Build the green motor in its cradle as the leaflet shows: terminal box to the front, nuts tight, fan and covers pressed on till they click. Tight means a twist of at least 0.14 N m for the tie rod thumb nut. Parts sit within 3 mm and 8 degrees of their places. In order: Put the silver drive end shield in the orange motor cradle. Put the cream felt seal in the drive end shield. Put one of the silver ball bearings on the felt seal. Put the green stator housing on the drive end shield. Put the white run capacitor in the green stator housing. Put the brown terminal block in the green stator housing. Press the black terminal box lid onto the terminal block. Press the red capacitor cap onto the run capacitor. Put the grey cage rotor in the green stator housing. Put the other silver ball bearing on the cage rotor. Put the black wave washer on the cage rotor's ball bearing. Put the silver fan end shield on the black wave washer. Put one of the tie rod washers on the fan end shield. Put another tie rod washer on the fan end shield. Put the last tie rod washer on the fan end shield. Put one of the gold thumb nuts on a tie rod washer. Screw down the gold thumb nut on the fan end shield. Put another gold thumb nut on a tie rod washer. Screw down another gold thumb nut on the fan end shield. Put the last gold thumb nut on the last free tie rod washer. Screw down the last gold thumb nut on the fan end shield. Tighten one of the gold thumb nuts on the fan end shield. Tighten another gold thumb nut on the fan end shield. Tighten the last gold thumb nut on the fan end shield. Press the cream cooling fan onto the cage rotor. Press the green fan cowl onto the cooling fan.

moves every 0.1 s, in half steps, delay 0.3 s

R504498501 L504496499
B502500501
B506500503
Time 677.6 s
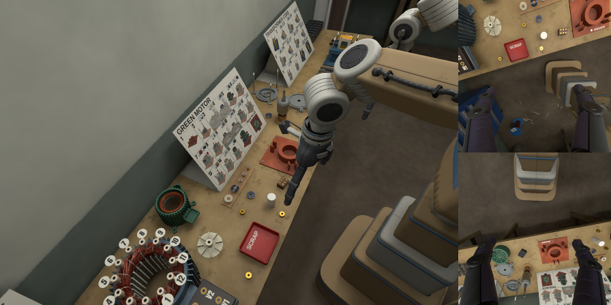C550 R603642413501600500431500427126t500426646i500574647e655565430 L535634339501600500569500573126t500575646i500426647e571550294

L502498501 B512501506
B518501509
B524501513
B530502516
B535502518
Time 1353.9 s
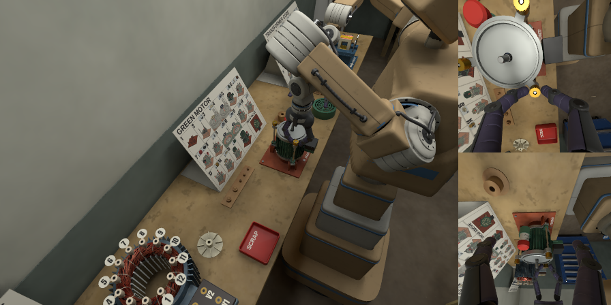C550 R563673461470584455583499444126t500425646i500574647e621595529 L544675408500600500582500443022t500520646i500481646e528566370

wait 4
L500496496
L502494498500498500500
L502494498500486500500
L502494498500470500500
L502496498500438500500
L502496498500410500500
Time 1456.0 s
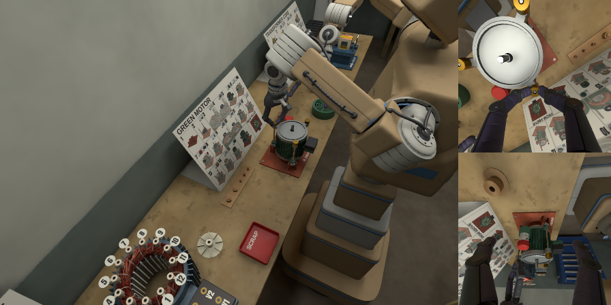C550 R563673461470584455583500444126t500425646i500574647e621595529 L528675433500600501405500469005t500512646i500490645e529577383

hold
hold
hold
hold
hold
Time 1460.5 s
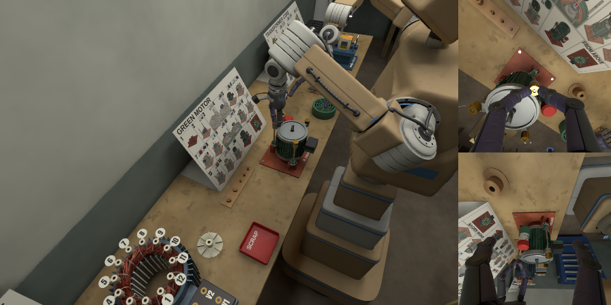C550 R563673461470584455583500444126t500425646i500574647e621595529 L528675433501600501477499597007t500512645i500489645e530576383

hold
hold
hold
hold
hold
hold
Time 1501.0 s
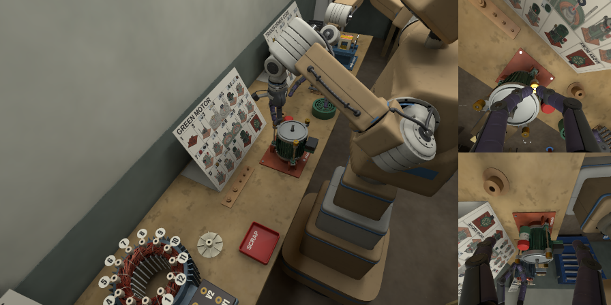C550 R563673461470584455583499444126t500425646i500574647e621595529 L528672433501600501477499597004t500510646i500490647e531575382

hold
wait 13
L502502496
L502506496
L502508498
L502510498
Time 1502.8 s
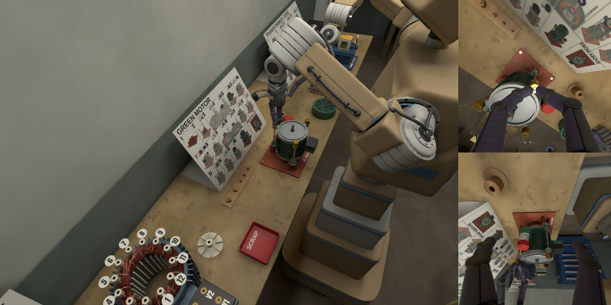C550 R563673461470584455583500444126t500425646i500574647e621595529 L528672433501600501477499597004t500510646i500490647e531575382

L502512498
L502514496
L502514496t500498499i500505498
Lt500495498i500510496
hold
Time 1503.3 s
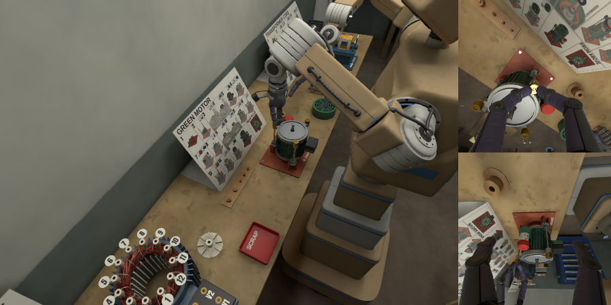C550 R563673461470584455583500444126t500425646i500574647e621595529 L528673434500600501477499597006t500511646i500488647e531575383

Lt500495499i500511497
Lt500497499i500510497
Lt500497499i500510497
Lt500496499i500511496
Lt500495499i500512496
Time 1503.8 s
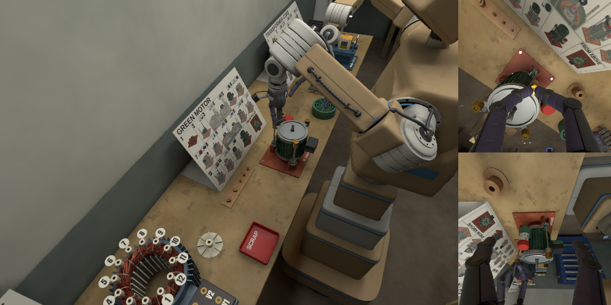C550 R563673461470584455583500444126t500425646i500574647e621595529 L528673433500600501477499597000t500507644i500491645e530575383

Lt500495498i500513495
L502514498t500493497i500514494
Li500515493
Lt500493497i500516493
Lt500492497i500516493
Li500513495
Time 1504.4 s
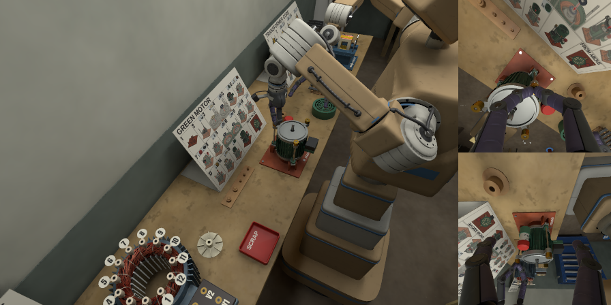C550 R563673461470584455583499444126t500425646i500574647e621595529 L527673433500600500477500597000t500506644i500492644e531575383

Lt500490496i500512496
Lt500489495i500514495
hold
Lt500490495i500513495
Lt500491496i500512496
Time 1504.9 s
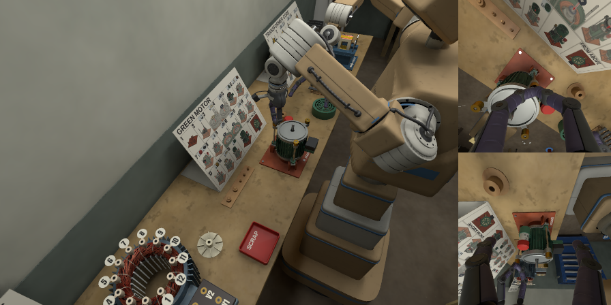C550 R563673461470584455583500444126t500425646i500574647e621595529 L528673433500600501477499597000t500507644i500497642e530575383

Lt500492496i500510496
Li500511496
Lt500491496
Lt500487494i500517493
Li500517492
Lt500486493i500518492
Lt500487494i500516493
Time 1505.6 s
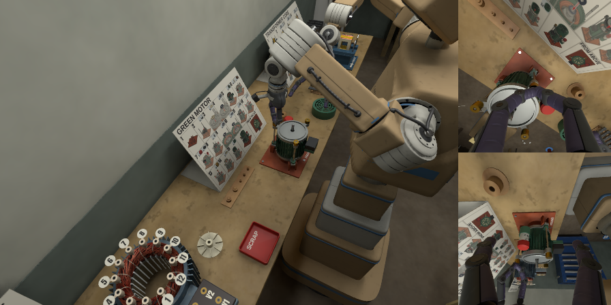C550 R563673461470584455583500444126t500425646i500574647e621595529 L528673433500600501477499597000t500506643i500497641e530575383

Li500518493
Lt500488494i500516493
Lt500489495i500515494
Li500513495
Lt500490496i500512496
Lt500488494i500514494
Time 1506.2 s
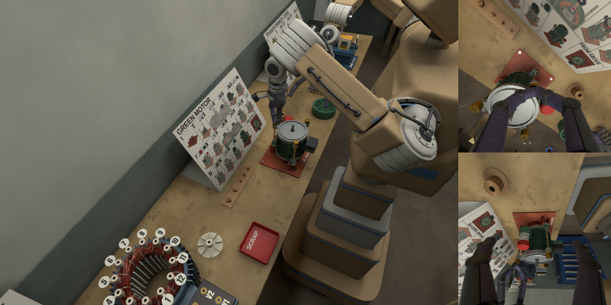C550 R563673461470584455583500444126t500425646i500574647e621595529 L528673433500600501477499597000t500507643i500498641e530575383

Lt500489495i500514495
Lt500490495i500513495
hold
Li500514495
Lt500488495i500514495
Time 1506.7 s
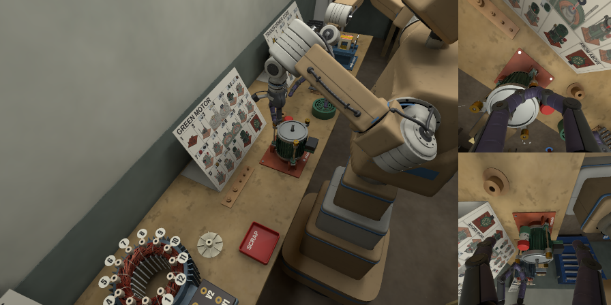C550 R563673461470584455583499444126t500425646i500574647e621595529 L528673434500600501477499597000t500507643i500497641e530575382

Li500515494
hold
Lt500489495i500514495
Lt500488494i500514494
Lt500490495i500513495
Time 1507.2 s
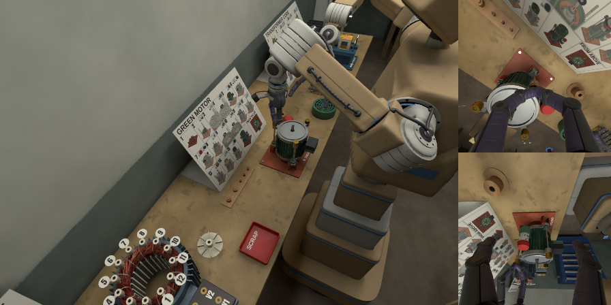C550 R563673461470584455583500444126t500425646i500574647e621595529 L528673433500600501477499597000t500507644i500497641e530575382

Li500512496
Li500513495
Lt500487494i500517493
Lt500487494
Lt500486493i500518492
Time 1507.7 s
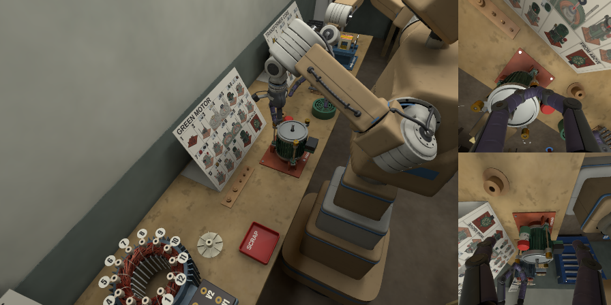C550 R563673461470584455583500444126t500425646i500574647e621595529 L528673434500600502477499597000t500507643i500498640e530575383

Lt500487494i500515493
Lt500488495i500514494
hold
hold
Lt500488494i500515494
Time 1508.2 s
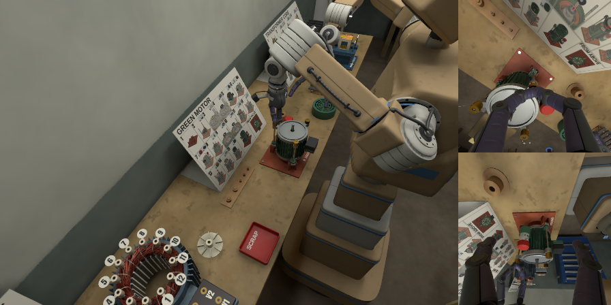C550 R563673461470584455583500444126t500425646i500574647e621595529 L528673434500600501477499597000t500506643i500497641e530576383

Lt500489494i500515494
Lt500490495i500513495
Lt500489495i500515495
Lt500488495i500515494
Lt500488495
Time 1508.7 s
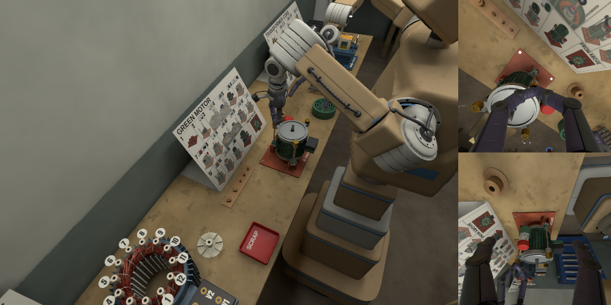C550 R563673461470584455583500444126t500425646i500574647e621595529 L528673434500600502477499597000t500507643i500498641e530575382

Lt500489495i500513495
Lt500490495i500513495
Lt500490496i500512496
Lt500491496
Li500511496
Li500511497
Lt500490496i500513496
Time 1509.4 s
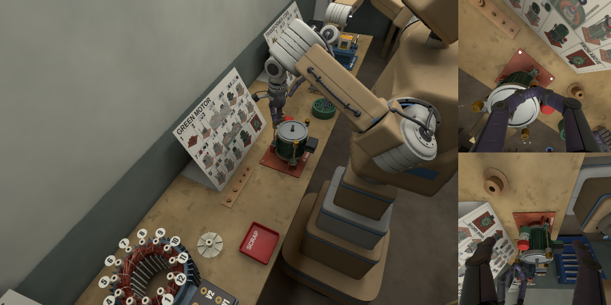C550 R563673461470584455583500444126t500425646i500574647e621595529 L528673433500600501477499597000t500507644i500497641e530575383

Lt500490495
Li500512496
Lt500491496i500511496
Lt500490496
Lt500488495i500514494
Li500515494
hold
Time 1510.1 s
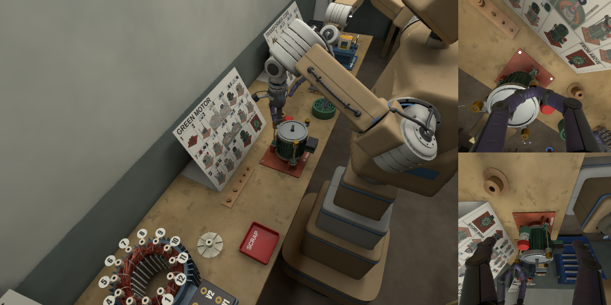C550 R563673461470584455583500444126t500425646i500574647e621595529 L528673433500600501477499597000t500507643i500497641e530575383

Li500514494
Lt500490495i500513495
Lt500491496i500511496
Lt500489495i500514495
Lt500487494i500517493
Li500516493
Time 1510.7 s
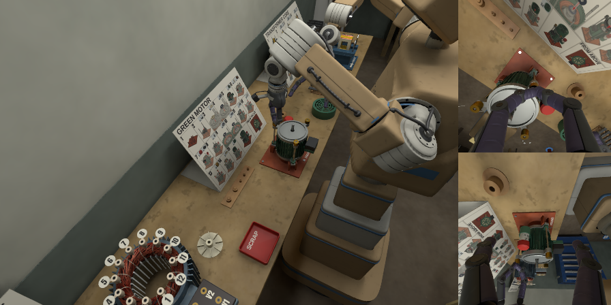C550 R563673461470584455583500444126t500425646i500574647e621595529 L528673433500600501477499597000t500507643i500498641e530575383

Lt500488495i500514494
Lt500490495i500513495
Lt500490496i500511496
Lt500491496
Lt500489495i500514495
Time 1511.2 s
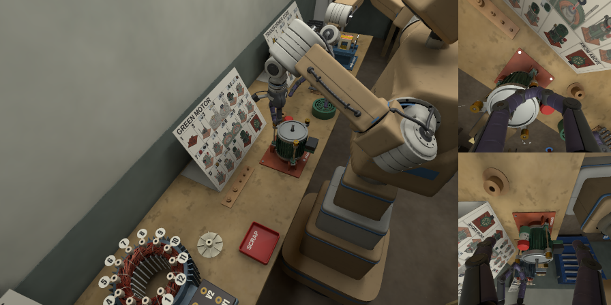C550 R563673461470584455583500444126t500425646i500574647e621595529 L528673434500600501477499597000t500506643i500498641e530575383

hold
hold
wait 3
Li500514495
Lt500488495i500515494
Lt500485493i500519493
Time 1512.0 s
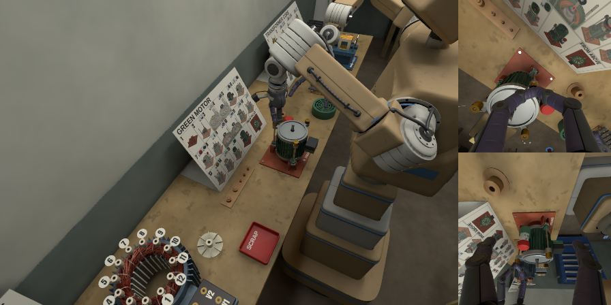C550 R563673461470584455583500444126t500425646i500574647e621595529 L528673434500600501477499597000t500507643i500498641e530575383

hold
hold
Lt500488494i500516493
Lt500488494i500515494
hold
hold
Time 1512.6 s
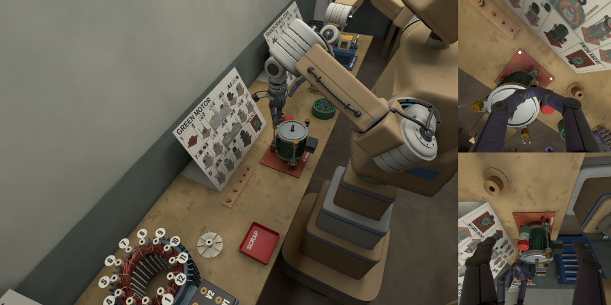C550 R563673461470584455583499444126t500425646i500574647e621595529 L528673434500600501477499597000t500507643i500497641e530575382

hold
Lt500489495i500513495
L502512496498502500500
L502512498498512500500
L502512496498524500500
L502512496500538500500
L502514496500552500500t500489495i500514494e496512504
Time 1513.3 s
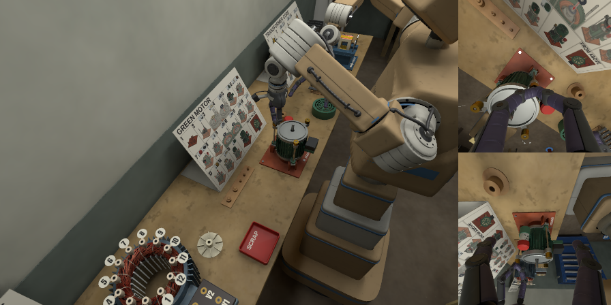C550 R563673461470584455583500444126t500425646i500574647e621595529 L528673433500600501477499597000t500507643i500498641e530575383

L500512496498564500500e496512504
L500512496498570498500t500487494i500517493e494514504
L500512496498568500500t500486493i500518492e498508506
L502512494500560500500e502506506
L502512494500548500500t500487494i500515493e500508504
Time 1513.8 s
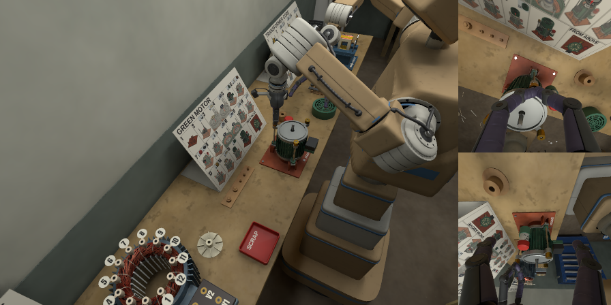C550 R563673461470584455583500444126t500425646i500574647e621595529 L528673434500600501520499598000t500507643i500498641e531575383

L504512494498536500500e494516504
L504512494498524500500
L504514494498518500500i500515493
L504514494498512500500t500488495i500515494
L504512494498508500500t500489495i500514494
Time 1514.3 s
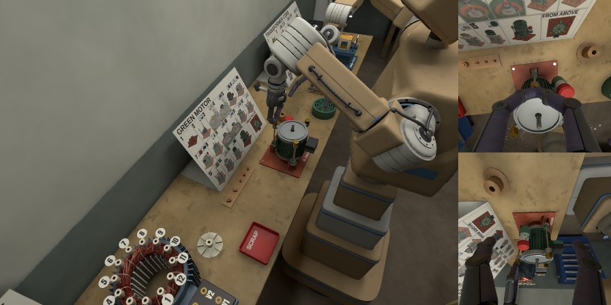C550 R563673461470584455583500444126t500425646i500574647e621595529 L527673434500600501558499582000t500507643i500498641e531575382

L502512494498506500500t500489495i500515494
L502514494498506500500i500514494
Lt500489495i500513495
hold
L504512492i500514495
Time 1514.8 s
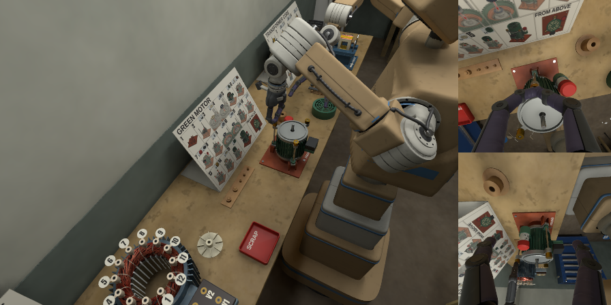C550 R563673461470584455583500444126t500425646i500574647e621595529 L527673434500600501566499575000t500507643i500498641e531575383

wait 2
Lt500489495i500513495
Lt500490495i500512495
Lt500490496i500511496
Li500512496
Lt500489495i500513495
hold
Lt500490495i500512495
Lt500490496i500512496
hold
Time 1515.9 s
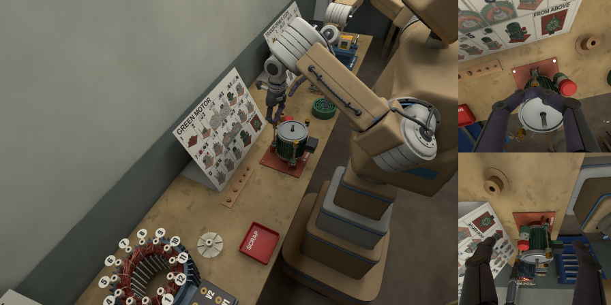C550 R563673461470584455583500444126t500425646i500574647e621595529 L528673434500600501567499574000t500507643i500498641e531575383

Lt500488495i500514494
hold
Lt500490495i500512495
Lt500491496i500512496
hold
Lt500489495i500514495
Li500513495
Lt500489495
Lt500490496i500512496
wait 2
Li500511496
Lt500491496i500510496
Lt500492496i500509497
hold
Lt500490496i500512496
Lt500488495i500514494
Lt500487494i500515493
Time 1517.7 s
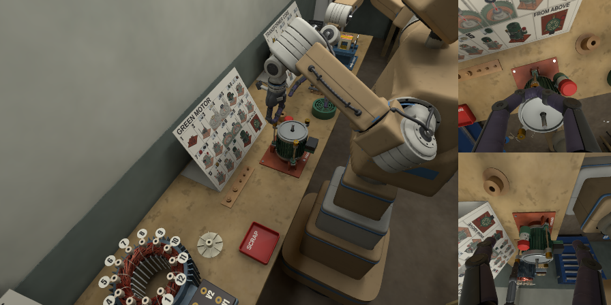C550 R563673461470584455583500444126t500425646i500574647e621595529 L528673434500600501567499574000t500507643i500498641e531575383

Lt500488494i500514494
Lt500489495i500514495
Lt500489495i500514494
Li500515494
Li500514494
Li500513495
hold
Lt500490496
Li500513495
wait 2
Li500512496
Li500511496
Lt500491496
L504508494
L504504494
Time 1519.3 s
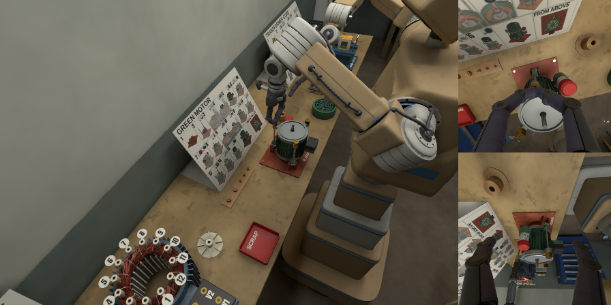C550 R563673461470584455583499444126t500425646i500574647e621595529 L528673434500600501567499574000t500507644i500498641e531575383

L504500494
L504496496
L502492496t500492496i500509496
L502490496t500503502i500491505
Li500491505
hold
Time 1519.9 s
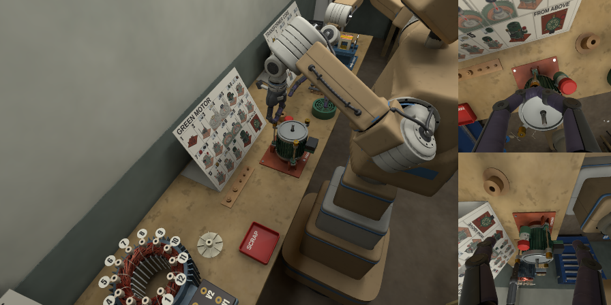C550 R563673461470584455583499444126t500425646i500574647e621595529 L528672433500600500567500574000t500508645i500498642e531574382

Lt500501500
hold
hold
L500502498t500495500i500505500
L500506498
